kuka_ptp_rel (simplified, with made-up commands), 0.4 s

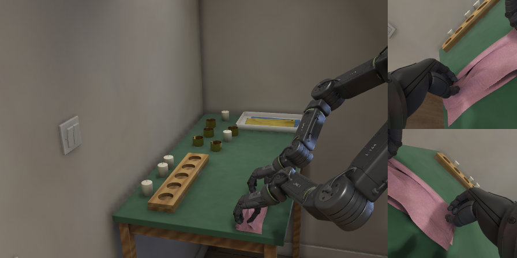R joints 56 29 -103 96 0 -66 102, 510 -72 15, 21 0 -98, 98 0 21, 9, tips 13 31 104, 17 52 105, 3 53 105, -11 53 103, -23 55 92. L joints 38 34 -79 97 -5 -61 83, 514 103 15, 21 0 -98, -98 1 -21, 9, tips 13 -29 104, 18 -51 105, 4 -51 105, -11 -53 102, -24 -55 91. Torso joints 865. Base. Camera 272 1240 749, 31 -89 -35, -95 -31 -5

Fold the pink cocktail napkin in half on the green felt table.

R: GRIP(27.8)
R: SET_thumb({thumb_x -1.0, thumb_y -5.2, thumb_z 0.1})
L: PTP_REL {A1 0.16, A2 -0.02, A3 0.09, A4 -0.06, A5 0.56, A6 0.08, A7 -0.22}
L: GRIP(17.6)
L: SET_thumb({thumb_x -0.8, thumb_y 3.0, thumb_z 1.0})
L: SET_index({index_x -0.3, index_y -0.9, index_z -0.1})
L: SET_middle({middle_x -1.0, middle_y -1.8, middle_z 0.2})
